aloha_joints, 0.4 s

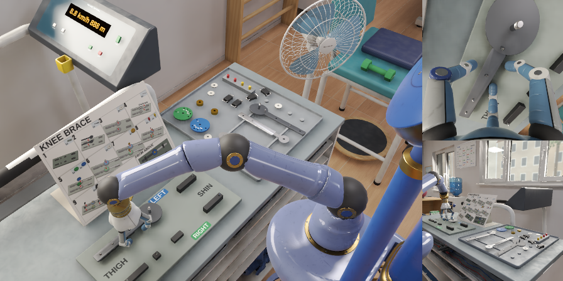R joints -31 60 25 56 -31 74 -122, 527 373 36, 4 -15 -99, -100 5 -5, 54, tips 0 -39 146, 30 17 146, -27 17 146. Torso joints 537. Base. Camera -87 742 1138, 44 -53 -72, -76 -65 1
[-0.538, 1.054, 0.432, 0.976, -0.533, 1.287, -2.123, 0.38, 0.000, -0.039, 0.146, 0.030, 0.017, 0.146, -0.027, 0.017, 0.146, 0.537, 0.000, 0.000, 0.000]

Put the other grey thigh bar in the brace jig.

[-0.537, 1.044, 0.435, 0.974, -0.530, 1.299, -2.126, 0.40, 0.000, -0.036, 0.146, 0.031, 0.018, 0.146, -0.033, 0.019, 0.147, 0.537, 0.000, 0.000, 0.000]
